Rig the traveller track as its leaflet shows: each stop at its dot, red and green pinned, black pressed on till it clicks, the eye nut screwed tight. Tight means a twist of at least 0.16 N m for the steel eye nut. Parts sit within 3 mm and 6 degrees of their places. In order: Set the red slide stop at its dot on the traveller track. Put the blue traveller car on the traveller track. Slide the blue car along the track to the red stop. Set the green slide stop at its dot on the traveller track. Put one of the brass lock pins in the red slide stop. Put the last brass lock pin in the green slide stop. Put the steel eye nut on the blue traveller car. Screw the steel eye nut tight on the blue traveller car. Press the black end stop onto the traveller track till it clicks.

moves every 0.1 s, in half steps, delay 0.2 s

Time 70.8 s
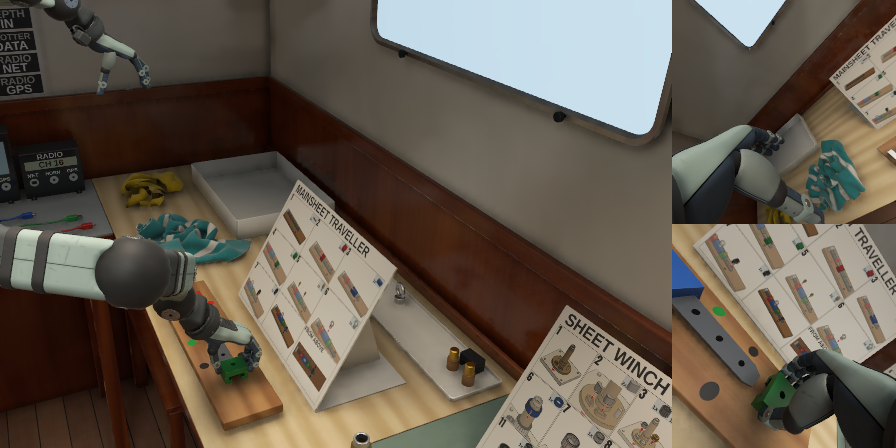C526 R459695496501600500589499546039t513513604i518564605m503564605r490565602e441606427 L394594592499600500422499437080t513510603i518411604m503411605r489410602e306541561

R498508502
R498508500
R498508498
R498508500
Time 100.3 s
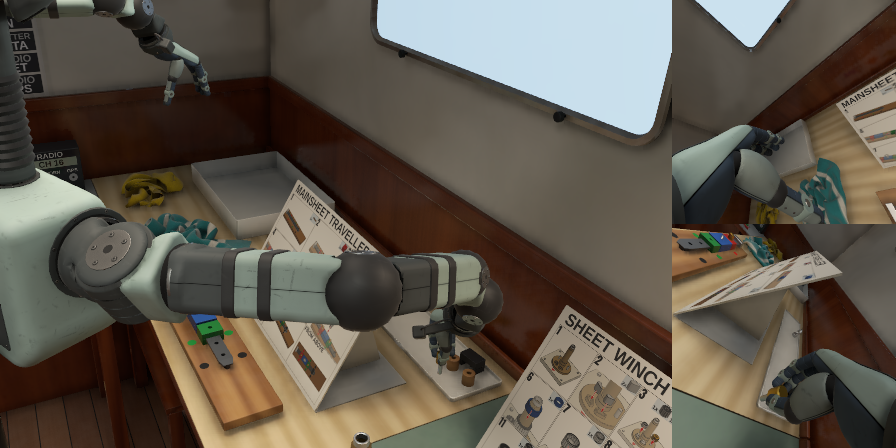C526 R547674476500600501482499598010t513529604i518549604m503552605r489547602e510599409 L429594580499600500439499420080t513510603i518411604m503411605r489410602e351542529

R377490488498458501500
R377492506498466501500
R377492521500474502500
R382492536500482500500t501512496i499494497
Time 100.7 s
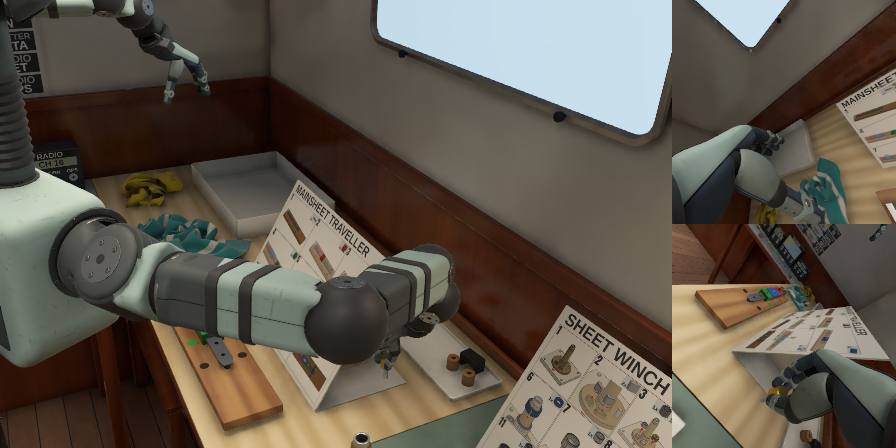C526 R523672471500600501451499587009t513529604i518549605m503553605r489546602e506601397 L429594580499600500439499420080t513510603i518411604m503411605r489410602e351542529

R387492550500488500500t501513495i499493497m501492497e510488525
R397496565500496500500t500512496m501493497e521476548
R405500575500504502500t501514495m501492497
R409500583501508502500
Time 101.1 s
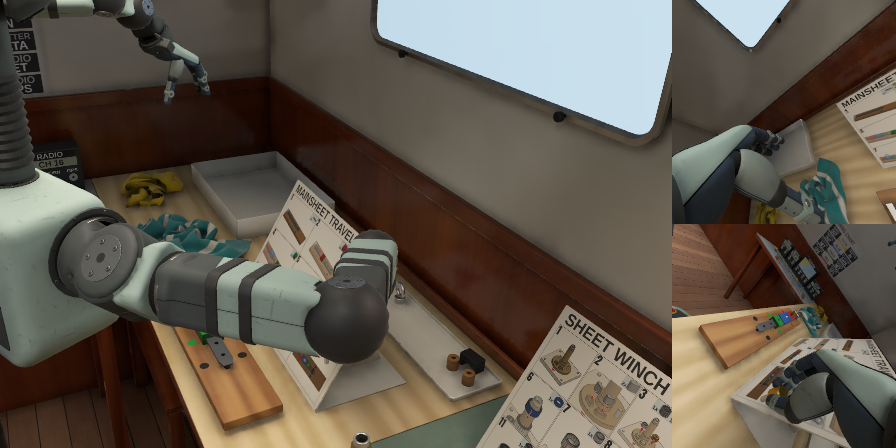C526 R499670480500600501441500581010t513529604i517550605m503552605r489546602e506601397 L429594580499600500439500420080t513510603i518411604m503411605r489410602e351542529

R411502585502514500500
R409502583502522500500
R405504577500530500500t500514495
R401504574500540500500
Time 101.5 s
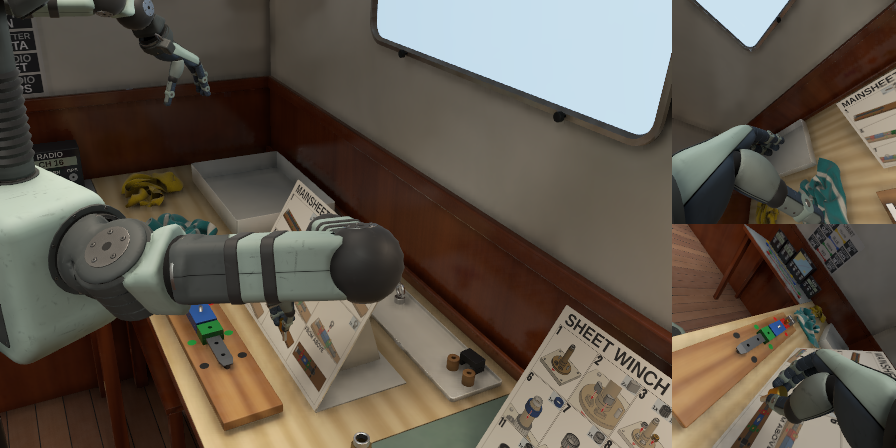C526 R480671497500600500447500585009t513529604i517549605m503552605r489546602e511593415 L429594580499600500439499420080t513510603i518411604m503411605r489410602e351541529

R402506572502548499500e482482648
R402508572502550499500e458482667
R407512567502548500500
R419522560502542500500
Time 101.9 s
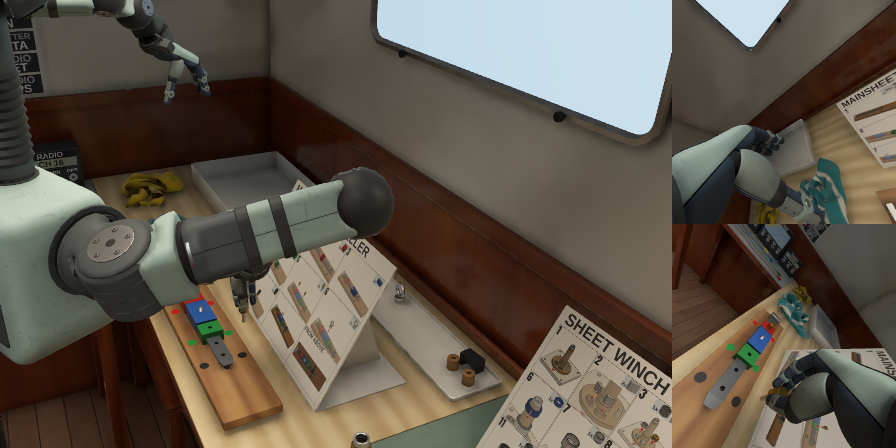C526 R459673513500600500475500597009t513529604i517549604m503553605r489546602e510588443 L429594580499600500439499420080t513510603i518411604m503411605r489410602e351541529

R435536548502534500500
R458540529502522500500t499511496i500495498
R481540512t499510497i500496499m501493497
R498530501500504500500t499509497
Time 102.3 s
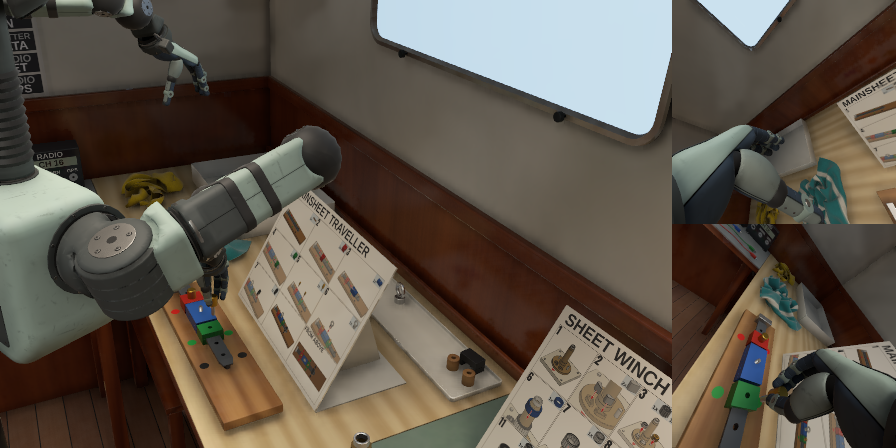C526 R444679525500600501502499600009t513529604i517549604m503553605r489546602e494586475 L429594581499600500439499420080t513510603i518411604m503411605r489410602e351541529

R502518499
hold
hold
hold
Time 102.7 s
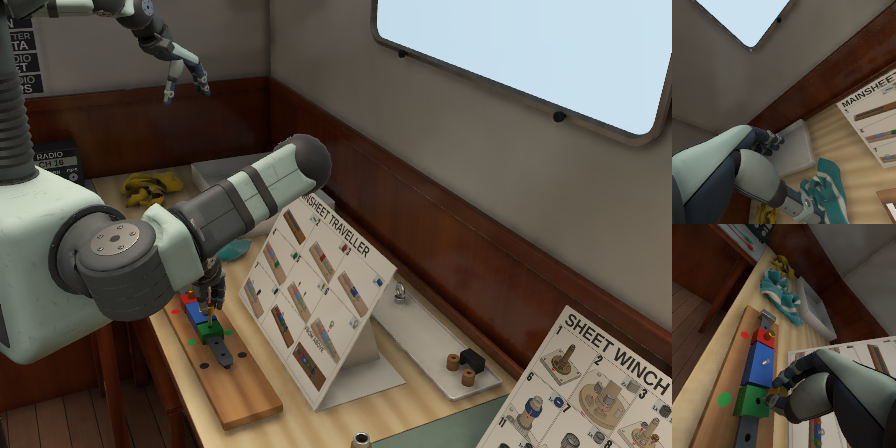C526 R443684526500600500505500600010t513529604i517549605m503553605r489546602e490591481 L429594580499600500439499420080t513510603i518411604m503411605r489410602e351541529

R499498498
hold
R501500496
hold
hold
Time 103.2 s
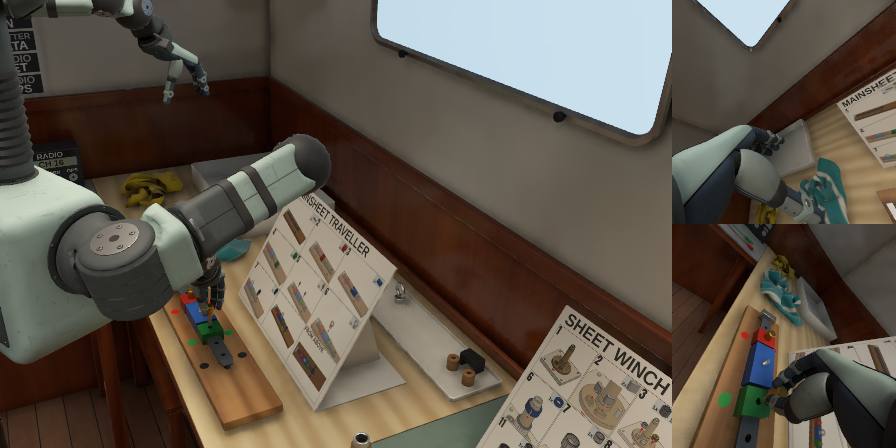C526 R442685526500600501505499600010t513529604i517549605m503553605r489546602e490591481 L429594581499600500439499420080t513510603i518411604m503411605r489410602e351541529

hold
R501500496
R501504496
R501508496
R501510496
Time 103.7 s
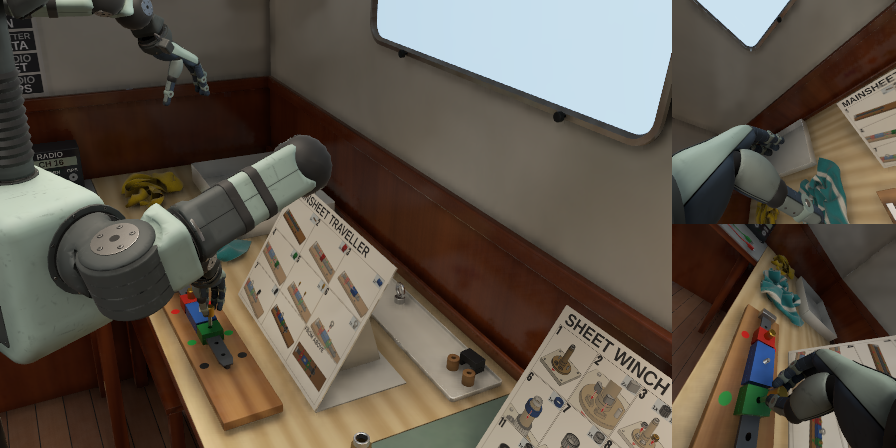C526 R443685525500600501505499600010t513529604i517549605m503553605r489546602e491591481 L429594581499600500439499420080t513510603i518411604m503411605r489410602e351541529

R501510496
R500510498
R500508498
R499506498
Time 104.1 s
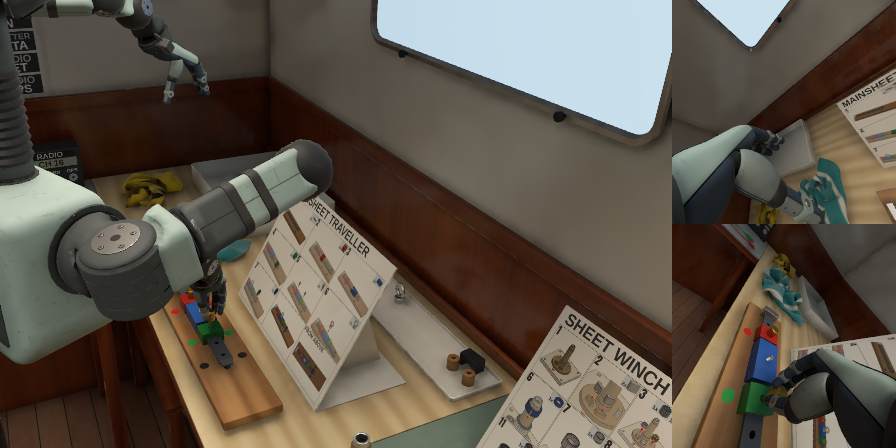C526 R443687525500600500505500600010t513529604i517549605m503553605r489546602e491593481 L429594581499600500439499420080t513510603i518411604m503411605r489410602e351541529

R498506500
R498508500e504516499
R499510498
R500510498
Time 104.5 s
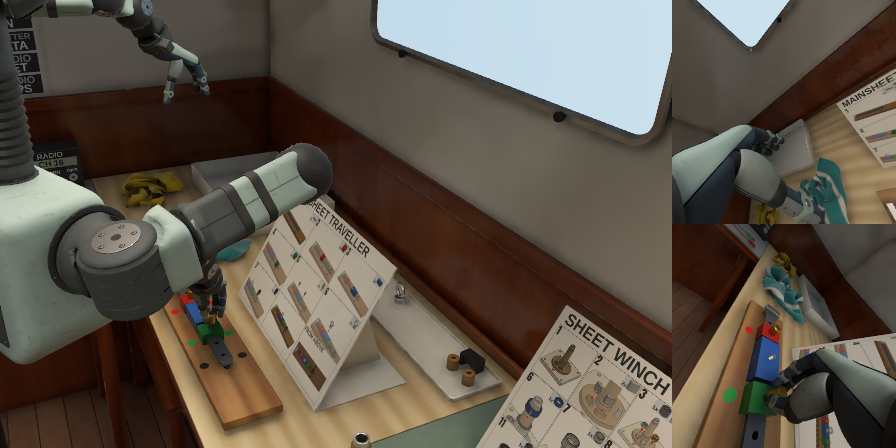C526 R443689525500600500505500600010t513529604i518549605m503553605r489546602e491595482 L429594581499600500439500420080t513510603i518411604m503411605r489410602e351541529

R500510498
R499510498
R499508498
hold
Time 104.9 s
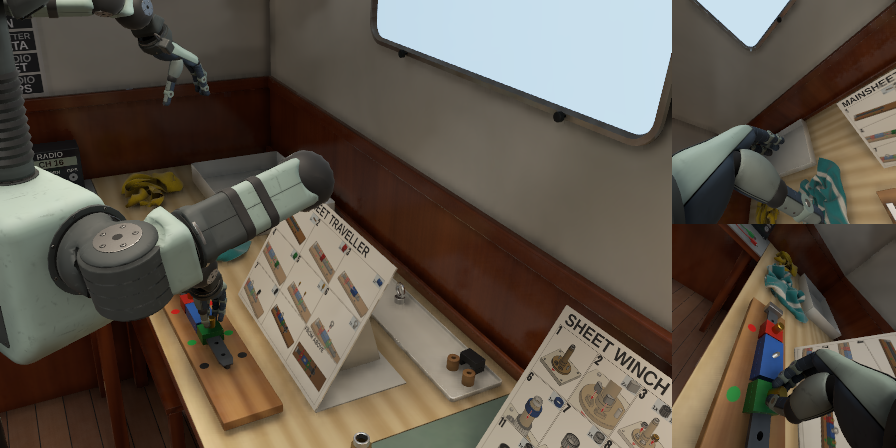C526 R443692525500600500505500600010t513529604i518549605m503553605r489546602e492598481 L429594581499600500439499420080t513510603i518411604m503411605r489410602e351541529

Rt499510497m500492497
Rt499512496
Rt499514495i500495498m501491496
Rt499507498i500497499m501496498
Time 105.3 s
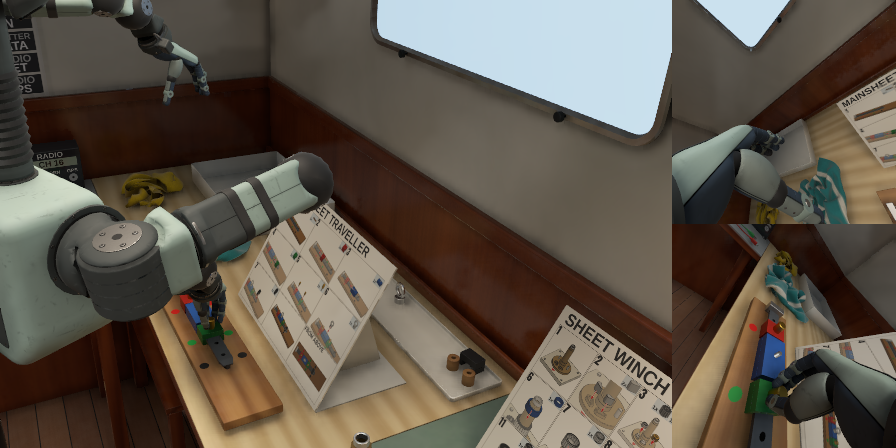C526 R443692525500600501505499600010t513528604i517549605m503552605r489546602e492598482 L429594581499600500439500420080t513510603i518411604m503411605r489410602e351541529

R500500498t500499500i500501500m501500500
R500498498m500501500r500501500
Rt500499500i500501500m500501500
R501486496i500501500m500501500r500502500
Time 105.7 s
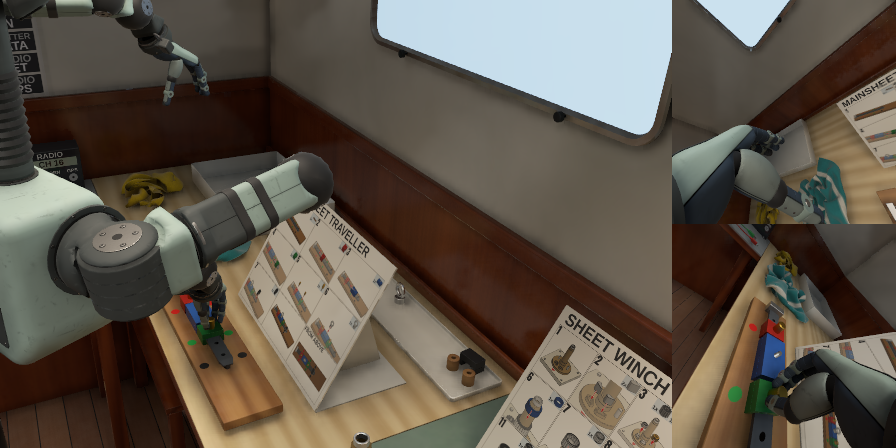C526 R443692525500600501505499600012t513527604i518549605m504553605r489546602e492598482 L429594581499600500439500420080t513510603i518411604m503411605r489410602e351541529

R501462496500500498500t500499500i500502500m500501500r500502500
R505432497t500495500i500506500m500505500r500506500
R516406496501498496500t500491500i500510501m500508500r500511500
R533394492501494496500t500489500i500512501m500510500r500515500e521418441
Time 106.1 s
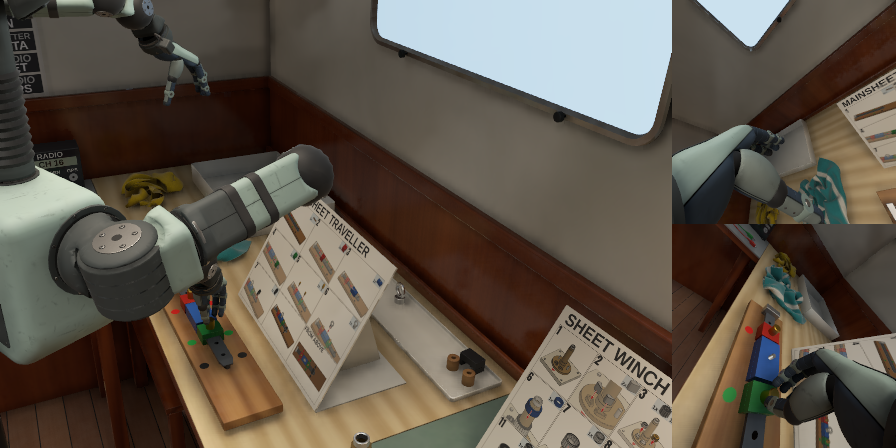C526 R443687525501600501505499600014t513526604i518551605m503554605r489548602e491595481 L429594581499600500439499420080t513510603i518411604m503411605r489410602e351541529

R553396486499492496500e538428413
R568398482499490496500i500505500r500508500e543440393
R573400479500490494500r500503500e539450386
R575400482500490494500
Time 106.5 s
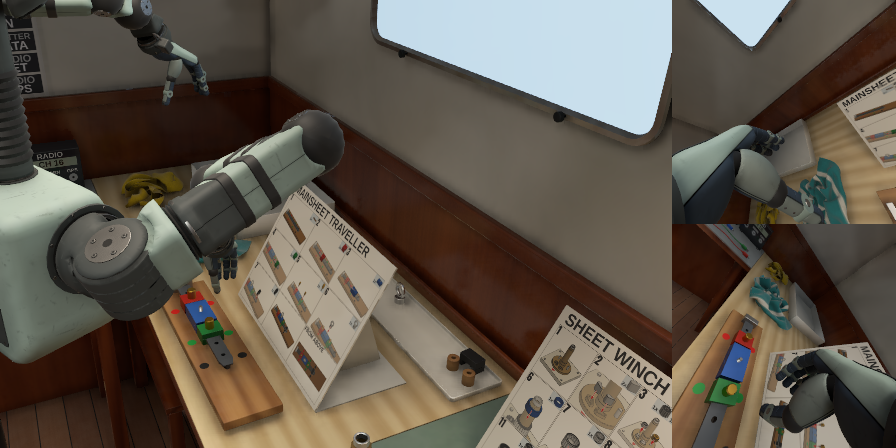C526 R452666524504600501501499600036t513516604i518563606m503564605r489563602e495579470 L429594581499600500439500420080t513510603i518411604m503411605r489410602e351541529

R572402483499490496500
R576406484501490496500
R585414482501492494500
R596432479500494494500
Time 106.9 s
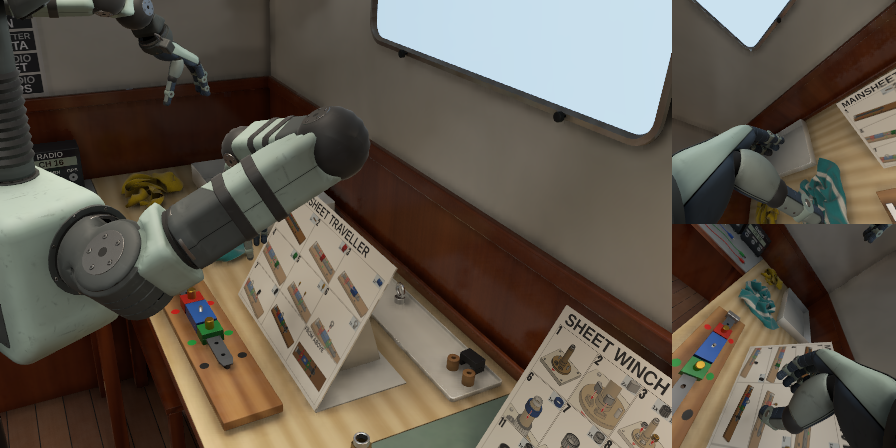C526 R468645520507600502493499600038t513514604i518564605m503565605r489565602e502570446 L429594580499600500439499420080t513510603i518411604m503411605r489410602e351541529

R605452477500496494500e513522433
R613468475500496494500
R616482471
R615490469501500496500
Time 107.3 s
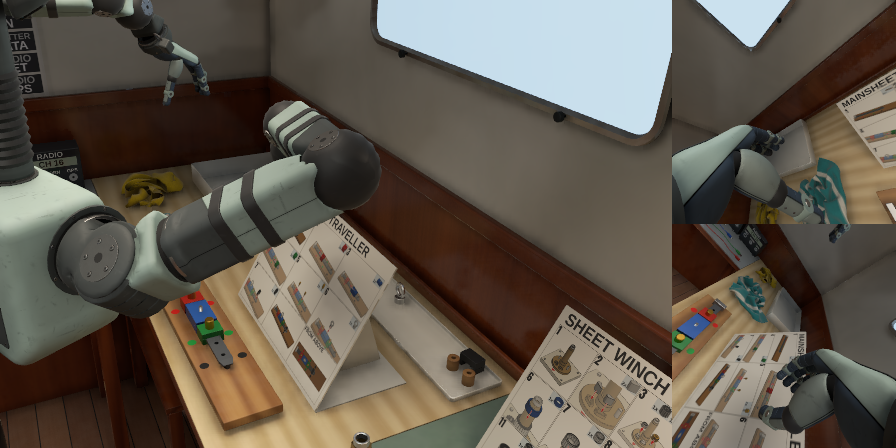C526 R486632516511599502489499599038t513514604i518564605m503565605r489565602e504571427 L429594580499600500439500420080t513510603i518411604m503411605r489410602e351541529

R613496468501500494500
R600498471500500494500
R577498480
R548498489
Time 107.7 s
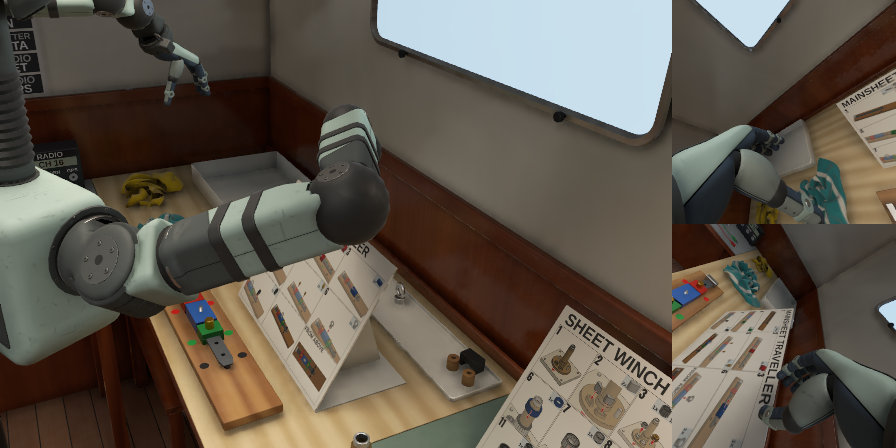C526 R514630510514599503488499599038t513514604i518564605m503565605r489565602e506577417 L429594580499600500439499420080t513510603i518411604m503411605r489410602e351541529

R520498495500500498500
hold
hold
R496498499
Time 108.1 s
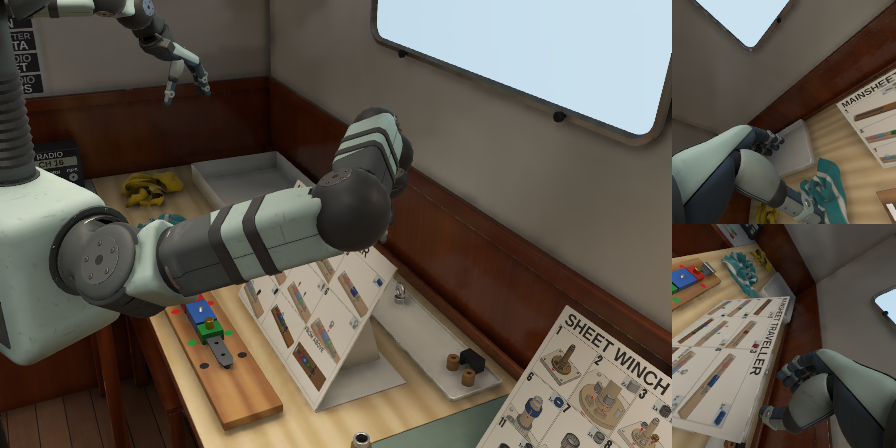C526 R524630507515599503488499599038t513514604i518564605m503565605r489565602e506578416 L429594580499600500439499420080t513510603i518411604m503411605r489410602e351541529

hold
hold
R495500503
hold
hold
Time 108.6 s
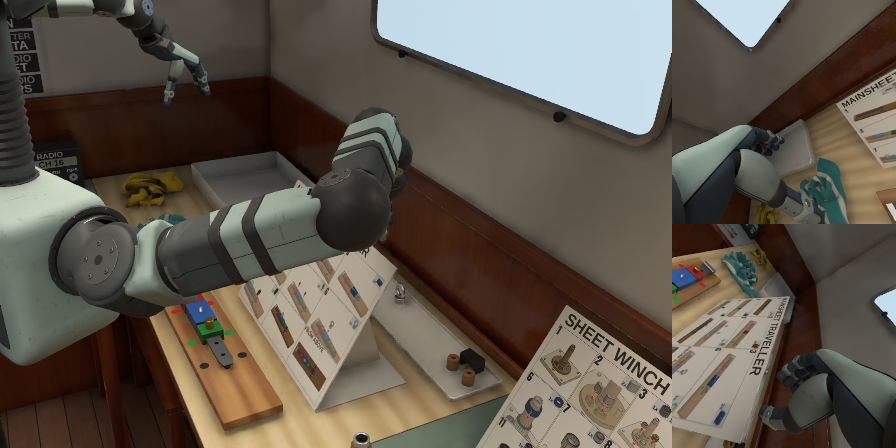C526 R523630507515599503488499599038t513514604i518564605m503565605r489565602e506578416 L429594580499600500439499420080t513510603i518411604m503411605r489410602e351541529

hold
hold
B506504500
B517511501
B530518501
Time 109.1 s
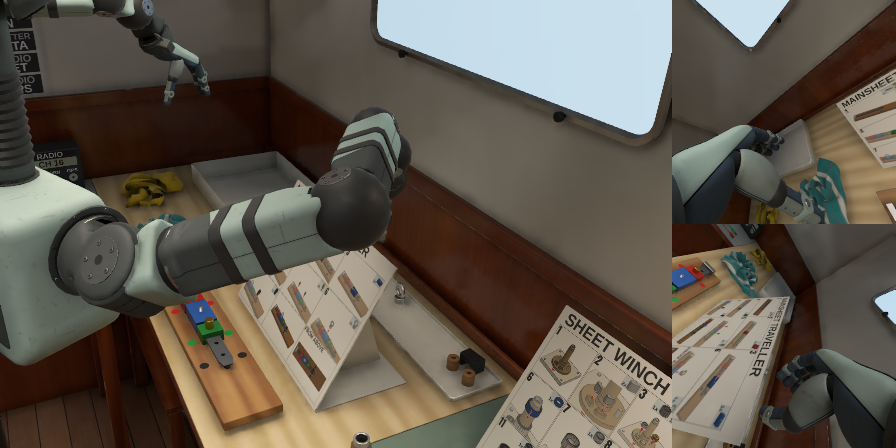C526 R523630508515599503488499599038t513514604i518564605m503565605r489565602e506578416 L429594580499600500439500420080t513510603i518411604m503411605r489410602e351541529

B539523502
B545527502
B547529502
B545528502
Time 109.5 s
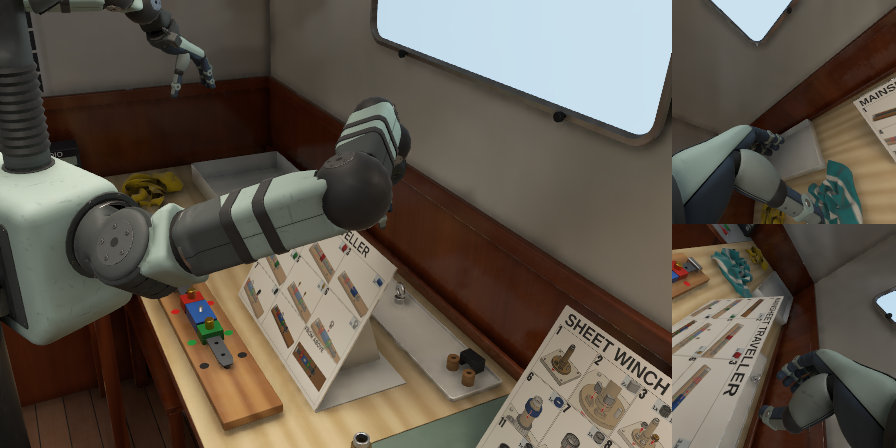C526 R524630524515599503487499599038t513514604i518564605m503565605r489565602e508577430 L430594596499600500440500420080t513510603i518411604m503411605r489410602e352541542

B538524502
B530518501
B518511501
B509504501
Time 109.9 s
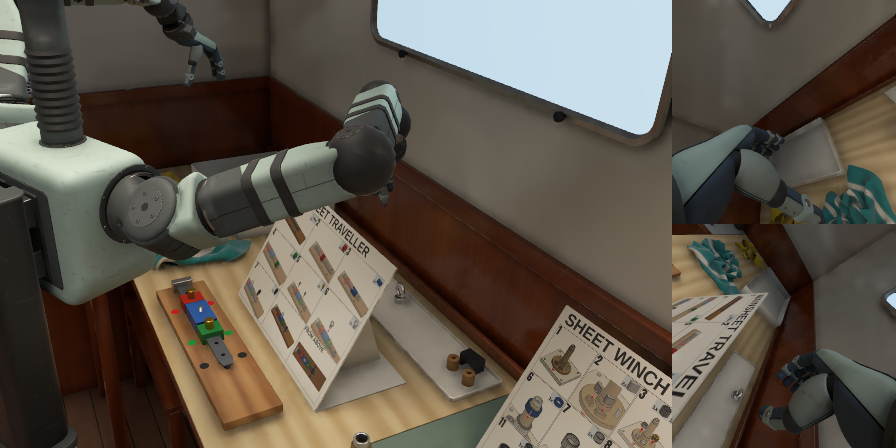C526 R526630547515599503487499599038t513514604i518564605m503565605r489565602e510578452 L432595618499600500440499420080t513510603i518411604m503411605r489410602e354541563

B510500500
B519498500
B531498501
B540497502
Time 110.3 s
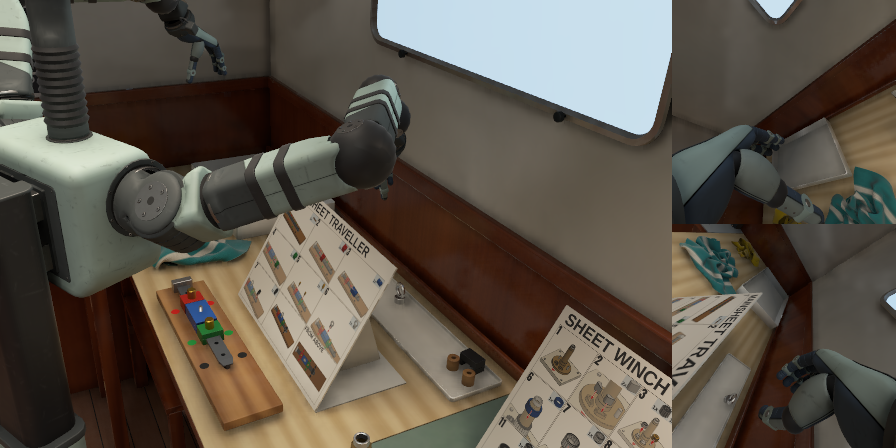C526 R527629550516599504487498599038t513514604i518564605m503565605r489565602e512578458 L432593621500600500440500420080t513510603i518411604m503411605r489410602e355541569

B544497503
B542498502
B536498502
B525499501
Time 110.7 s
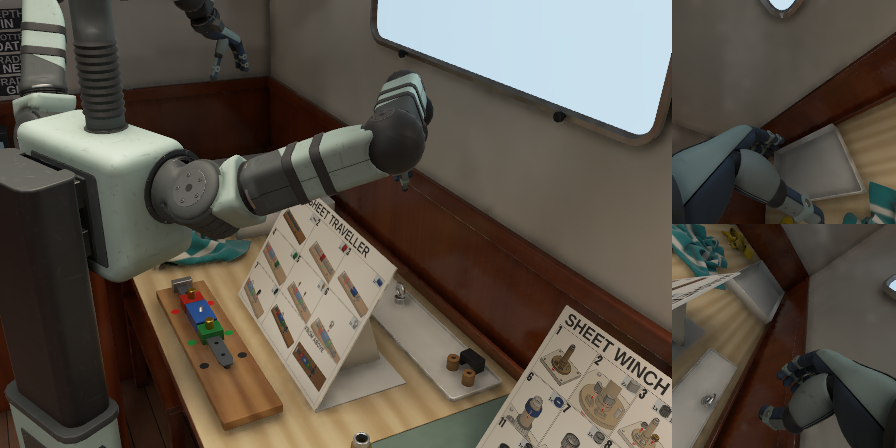C526 R540631566515599503486499599038t513514604i518564605m503565605r489565602e522578471 L445595637499600500441499419080t513510603i518411604m503411605r489410602e366541581

B512499501
hold
hold
R498498499
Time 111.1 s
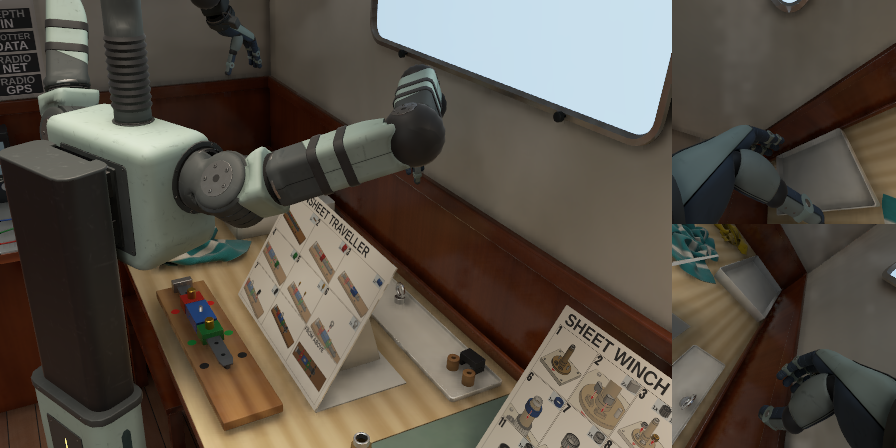C526 R545630572515599503486499599038t513514604i518564605m503565605r489565602e530578479 L450594643499600500441499419080t513510603i518411604m503411605r489410602e371541589

hold
hold
hold
hold
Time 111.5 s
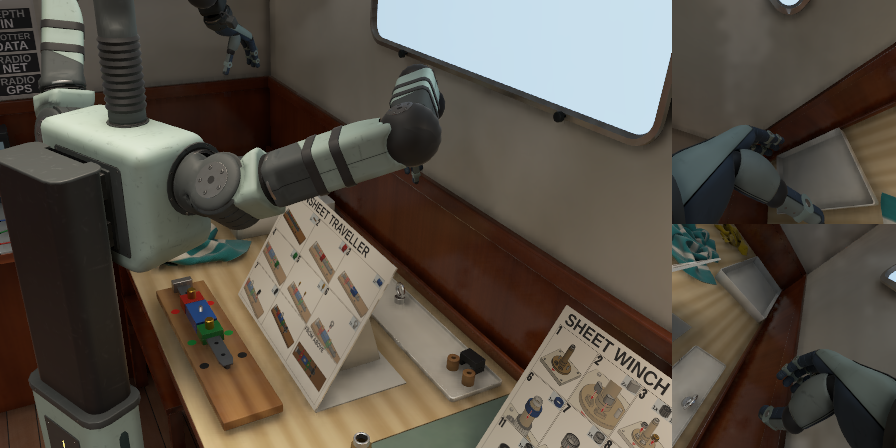C526 R544630572515599503486499599038t513514604i518564605m503565605r489565602e530578480 L449594642499600500441500419080t513510603i518411604m503411605r489410602e372541589

hold
R494524498 L495498497
R495558503500498500500
R500594506
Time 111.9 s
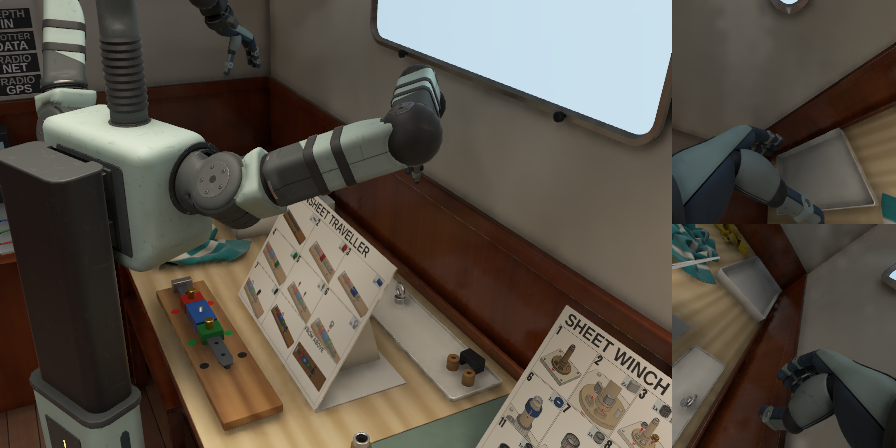C526 R545630572515599504486499599038t513514604i518564605m503565605r489565602e530578480 L449594642499600500441500419080t513510603i518411604m503411605r489410602e372541589

R503614505500496500500
R499628502
R496630499501496498500
R493622496501500498500e515550523
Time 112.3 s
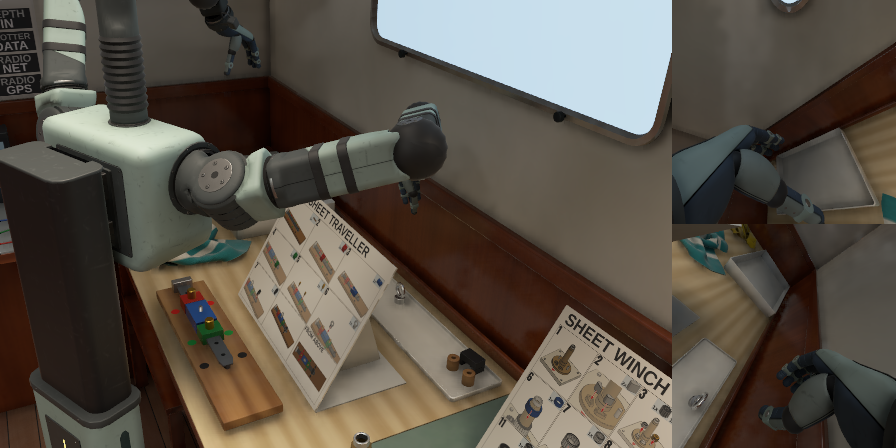C526 R545651573515599503484499599038t513514604i518564605m503565605r489565602e532584482 L449594643499600500441499419080t513510603i518411604m503411605r489410602e372541590

R493608496500508500500e513550522
R489596495500518500500
R487586494500528500500
R485566494501532498500
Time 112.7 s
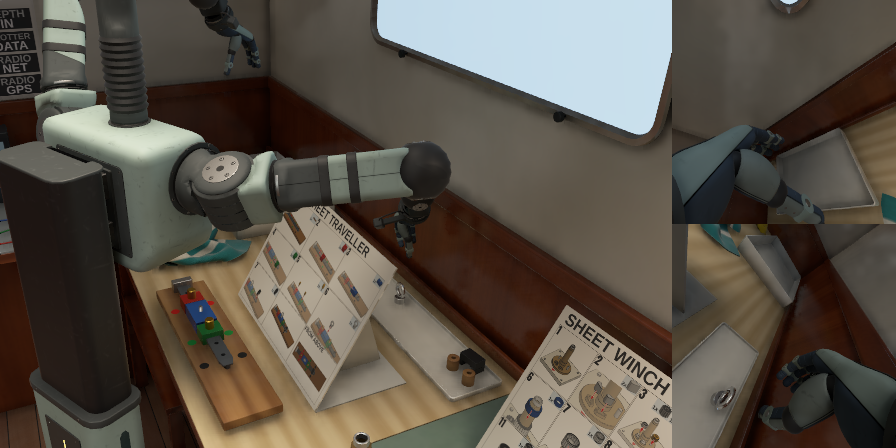C526 R544677572515599502487500599038t513514604i518564605m503565605r489565602e535594486 L449594642499600500441500419080t513510603i518411604m503411605r489410602e372541589

R485548496501530498500
R488524497502518501500
hold
R498498499
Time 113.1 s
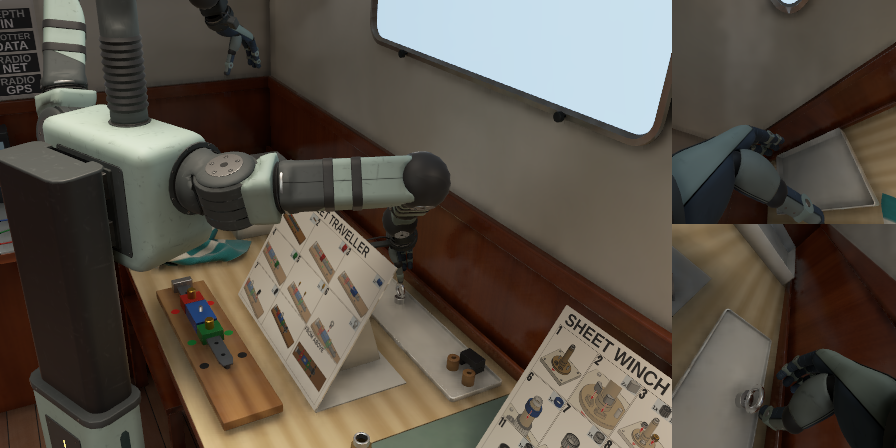C526 R542690571516599499508500600038t513514604i518564605m503565605r489565602e536600490 L449594642499600500441499419080t513510603i518411604m503411605r489410602e372541590

hold
R498502499
R497516497499504498500
R495534495
R495544495500504500500
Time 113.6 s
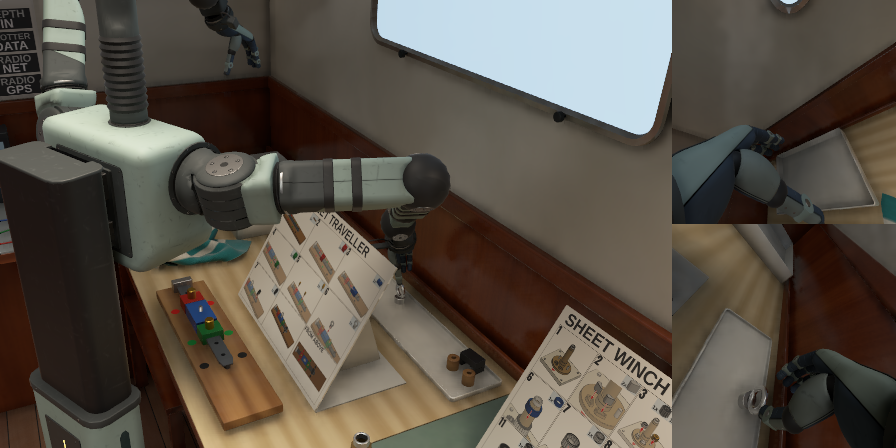C526 R541691571515599499509499600038t513514604i518564605m503565605r489565602e536601491 L449594642499600500441500419080t513510603i518411604m503411605r489410602e372541590

R497546495500504500500
R497540495
R499532498
R498520499502500501500
